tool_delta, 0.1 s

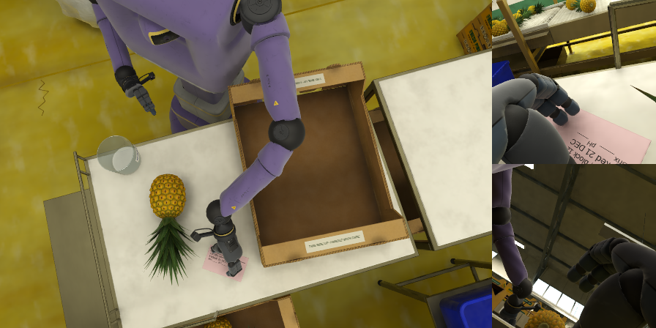R -313 1207 410, 53 13 -84, 7 -99 -11, 58, tips 17 4 105, 26 77 107, 7 77 107. L -72 1211 -73, -27 91 -30, -65 6 76, 66, tips 18 0 105, 26 -82 107, 7 -82 107. Camera 1228, 0 98 18, 100 0 0

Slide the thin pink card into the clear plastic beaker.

R500500500500500500501t500500500i500500500m500501500 L478538491498495504502t497502500i500500500m500500500
